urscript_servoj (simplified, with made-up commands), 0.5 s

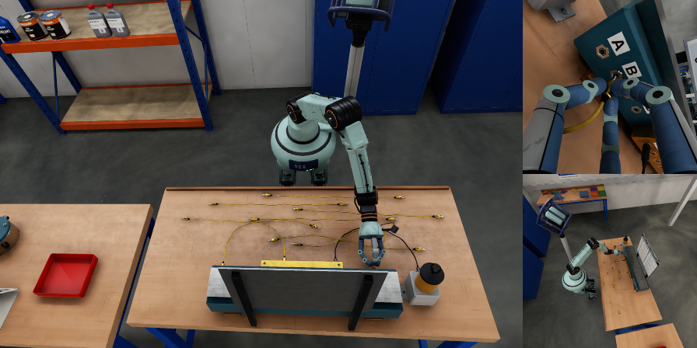R joints -29 44 105 36 -49 41, 637 246 65, 93 3 -37, 21 -86 47, 9, tips 0 -13 146, 8 5 145, -12 8 146. Torso joints 280. Base. Camera 1204 -18 1310, -62 -11 -78, -6 99 -10
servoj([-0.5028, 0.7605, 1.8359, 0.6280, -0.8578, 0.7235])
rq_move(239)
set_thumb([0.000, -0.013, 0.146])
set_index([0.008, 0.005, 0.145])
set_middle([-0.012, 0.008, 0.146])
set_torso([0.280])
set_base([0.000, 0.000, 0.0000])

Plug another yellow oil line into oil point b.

servoj([-0.4943, 0.7700, 1.8176, 0.6176, -0.8510, 0.7241])
rq_move(255)
set_thumb([0.000, -0.010, 0.145])
set_index([0.007, 0.004, 0.144])
set_middle([-0.007, 0.004, 0.144])
set_base([0.000, 0.000, 0.0002])
